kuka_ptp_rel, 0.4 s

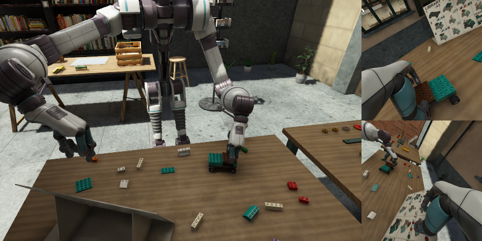R joints 73 55 -61 70 103 -70 -52, 766 -428 319, 0 0 -100, 52 86 0, 26, tips 22 26 153, 22 90 155, 9 54 92. L joints 19 19 -14 101 30 -71 -2, 639 154 64, -5 -11 -99, -93 36 0, 33, tips 24 -21 139, 24 -94 140, 9 -56 78. Torso joints 568. Base. Camera 1313 -267 723, -83 23 -52, 27 96 -1

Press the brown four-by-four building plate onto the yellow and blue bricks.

R: GRIP(25.5)
L: PTP_REL {A1 -0.41, A2 0.14, A3 0.08, A4 0.45, A5 0.00, A6 0.02, A7 0.07}
L: GRIP(18.7)
